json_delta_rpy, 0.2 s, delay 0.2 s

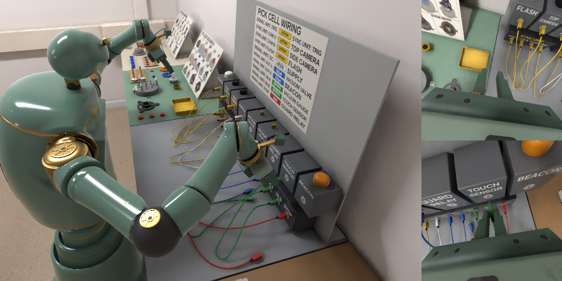R 622 -322 175, 58 0 -81, 0 -100 0, 12. L 455 382 256, 50 0 -87, 0 -100 0, 22. Camera 281 -844 742, 23 78 -58, 96 -29 0

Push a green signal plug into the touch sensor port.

{"right": {"position": {"x": 8.6, "y": -0.5, "z": 0.3}, "grip": 0.00}}
